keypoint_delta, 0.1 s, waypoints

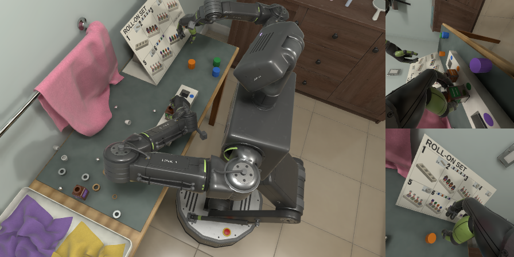R 26 853 941, 0 100 -1, -77 1 64, 33, tips 15 23 124, 23 71 125, 6 71 125, -10 41 66, -21 39 60. L -28 967 624, -58 77 26, -41 0 -91, 31, tips 14 -23 124, 24 -69 125, 6 -69 125, -10 -43 56, -22 -42 51. Base. Camera 1836, 5 87 49, 100 -6 0

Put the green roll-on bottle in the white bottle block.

R501500499503500499495499504t500500500i500500500m500500501r500500500l500499500 L500503500507500514494499487t506458482i497522493m499521492r500500500l501501501
